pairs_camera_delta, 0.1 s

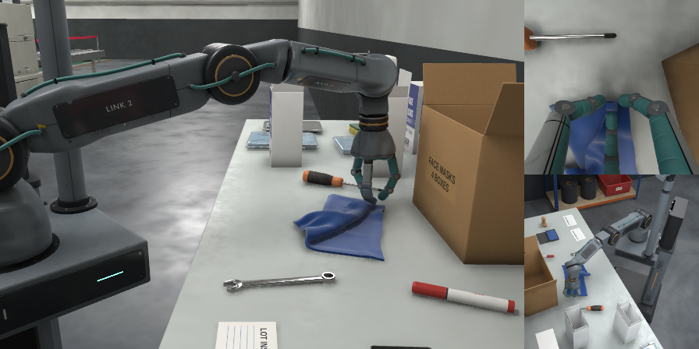R 241 44 1030, 7 94 33, 55 24 -80, 23, tips 0 -19 147, 17 10 147, -17 10 147. Camera 380, 0 -95 -30

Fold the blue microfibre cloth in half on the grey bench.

position x=+3 y=-10 z=-4 rotation rx=+0.1 ry=+0.3 rz=-1.0 grip=+13 thumb thumb_x=+0 thumb_y=-7 thumb_z=+0 index index_x=+5 index_y=+3 index_z=+0 middle middle_x=-8 middle_y=+4 middle_z=+0
